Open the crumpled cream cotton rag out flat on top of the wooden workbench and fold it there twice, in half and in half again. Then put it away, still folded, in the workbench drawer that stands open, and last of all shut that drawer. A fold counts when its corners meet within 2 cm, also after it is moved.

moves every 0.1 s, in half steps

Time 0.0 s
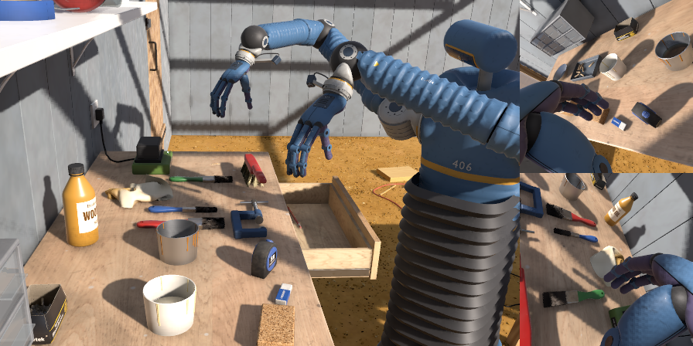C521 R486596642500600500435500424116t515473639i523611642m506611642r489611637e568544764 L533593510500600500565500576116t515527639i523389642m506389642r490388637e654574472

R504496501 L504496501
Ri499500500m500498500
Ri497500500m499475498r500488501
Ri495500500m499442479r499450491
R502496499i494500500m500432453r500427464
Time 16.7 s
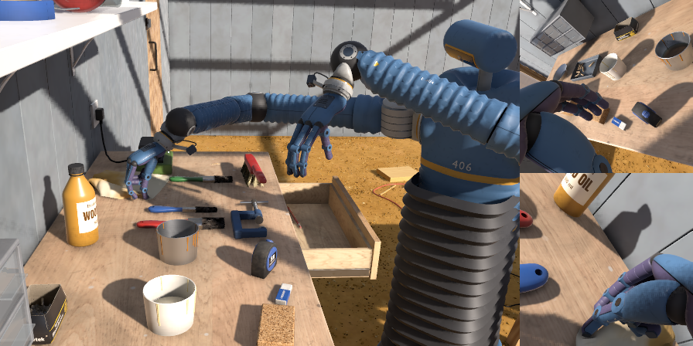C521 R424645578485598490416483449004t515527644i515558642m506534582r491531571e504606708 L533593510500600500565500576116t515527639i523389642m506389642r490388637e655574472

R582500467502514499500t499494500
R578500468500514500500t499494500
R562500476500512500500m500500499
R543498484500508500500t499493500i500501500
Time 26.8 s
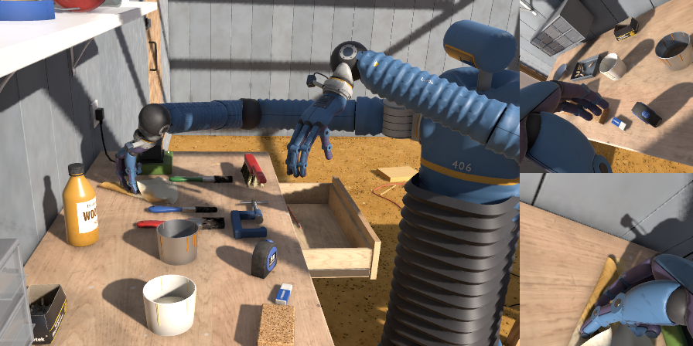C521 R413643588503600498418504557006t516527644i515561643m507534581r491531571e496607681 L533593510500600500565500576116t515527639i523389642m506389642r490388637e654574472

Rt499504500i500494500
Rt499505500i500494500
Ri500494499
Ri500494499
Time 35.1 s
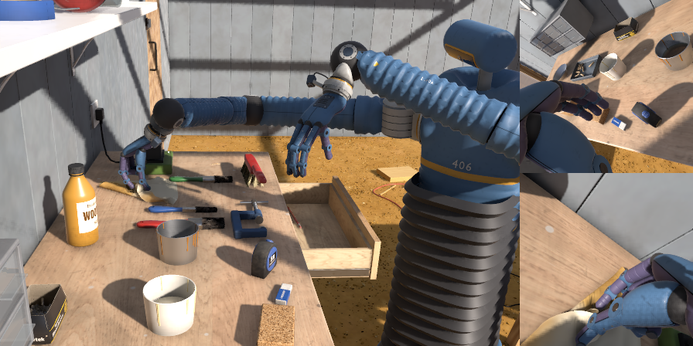C521 R418641589503600499402503520019t516515644i515562642m506536580r491531570e499606694 L533593510500600500565500576116t515527639i523389642m506389642r490388637e654574472

Rt498505500i500495500
Rt498505500i500495500
Rt498505500i500495500
Rt499505500i500495500
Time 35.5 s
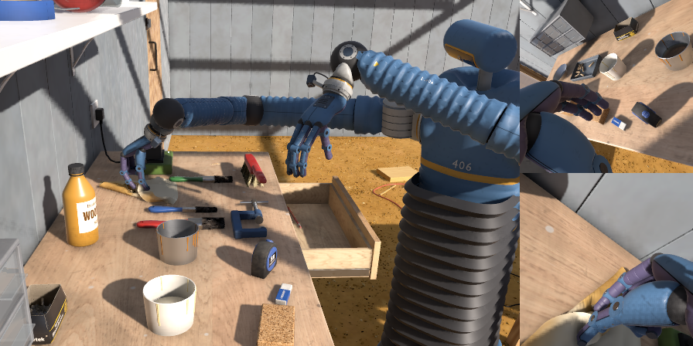C521 R418641589503600499402503520013t516518644i515557642m506536580r491531570e499606693 L533593510500600500565500576116t515527639i523389642m506389642r490388637e654574472

Rt499505500i500495500
Rt499505500i500495500
Rt499505500i500495500
Ri500495500
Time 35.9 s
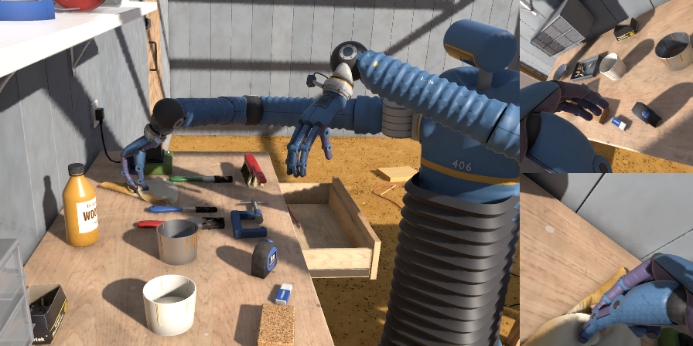C521 R418641589503600499402503520007t517521645i515551643m506536580r491531570e499606693 L533593510500600500565500576116t515527639i523389642m506389642r490388637e654574472

Rt498505500i500494500
Ri500494500
Rt498505500i500494500
Ri500495500
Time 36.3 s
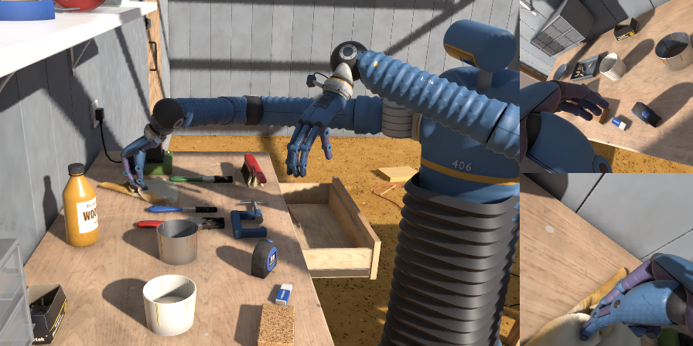C521 R418641589503600499402503520001t516524645i515544643m506536580r491531570e499606693 L533593510500600500565500576116t515527639i523389642m506389642r490388637e654574472

hold
Rt498504499
hold
hold
Rt499505500
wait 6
Rt499506500i501492496
Rt500518499i504481490m500499497r500501497
Rt501530497i506473483m500500496r500500496
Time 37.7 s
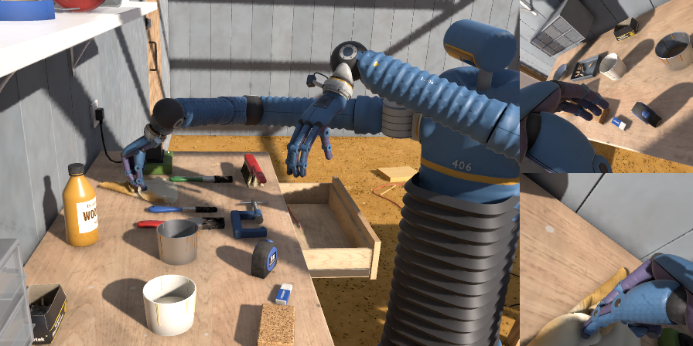C521 R418641589503600499402503520000t516526644i515542643m506536579r491532569e499606694 L533593510500600500565500576116t515527639i523389642m506389642r490388637e654574472

Rt501533496i506471482r500500496
Rm500500496r500501496
Rr500501496
Rm501500496
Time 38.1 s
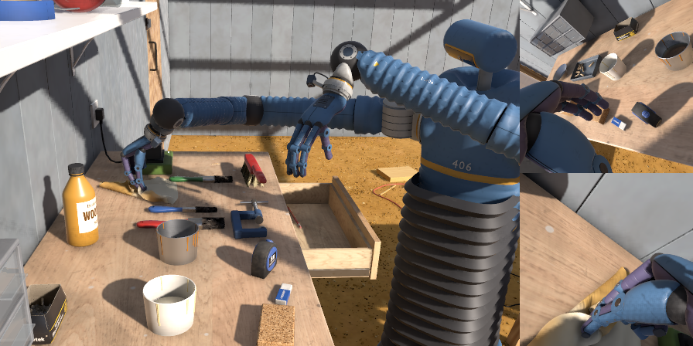C521 R418641589503600499402503520000t516527645i516542643m506537576r491532563e499606694 L533593510500600500565500576116t515527639i523389642m506389642r490388637e654574472

Rm501500496r500501497
R502494499r500501497
R501486497501498502500r500501497
R498474492501494502500m500500496r500501497e495492485
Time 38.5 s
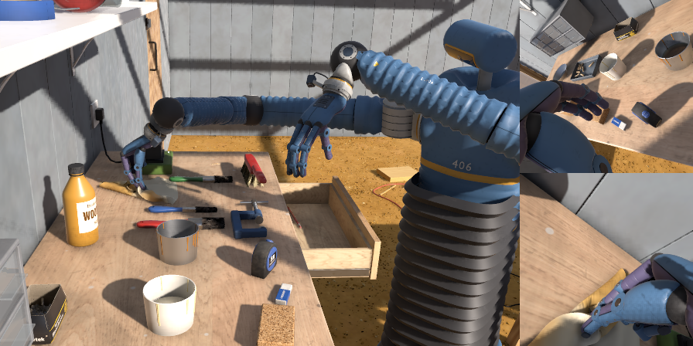C521 R418640589503600499402503518000t516527645i516542643m506537576r491533560e499606693 L533593510500600500565500576116t515527639i523389642m506389642r490388637e654574472

R493460485501492504500r500502498e496488482
R487454479501488504500
R479460467499482504500m501500496
R471478457499478503500r500501499
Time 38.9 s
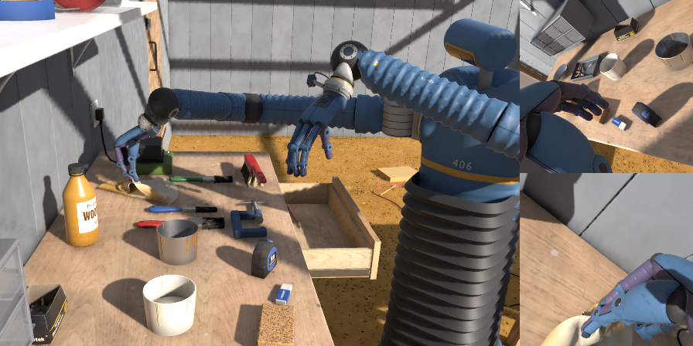C521 R414633583501600500400501508000t516527645i516542643m506537574r491535558e498604689 L533593510500600500565500576116t515527639i523389642m506389642r490388637e655574472

R464492447501474502500
R458498440501470502500m500500496
R458502440499470503500e490502436
R461502445499472503500e490500436
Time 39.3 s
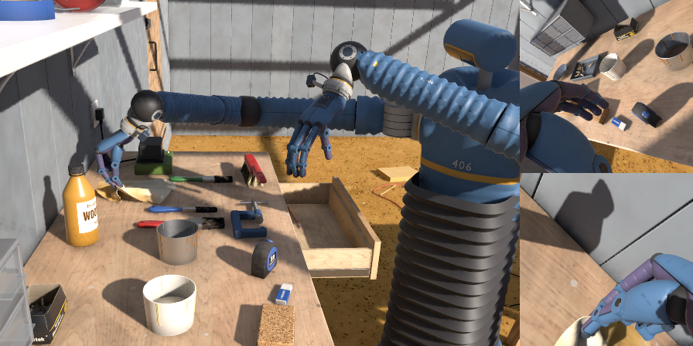C521 R404634571500600500401500487000t516527645i516542643m506537573r491536557e496604677 L532593510500600500565500576116t515527639i523389642m506389642r490388637e654574472

R472498459499478503500m500500496
R483498472498486501500
R492494488498494501500
Rm501500496
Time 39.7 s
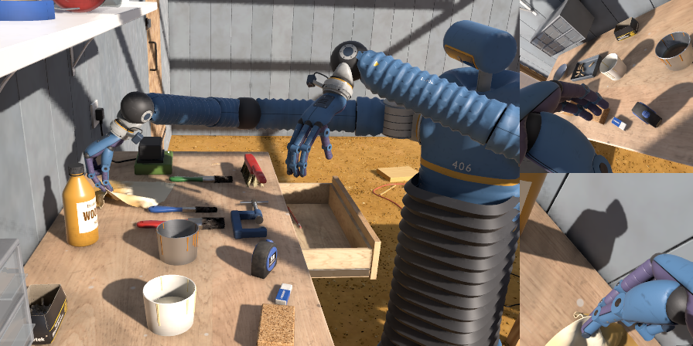C521 R400634565500600500402500478000t515527645i516542643m506538572r491536557e495604670 L533593510500600500565500576116t515527639i523389642m506389642r490388637e654574472

hold
R504496499
hold
hold
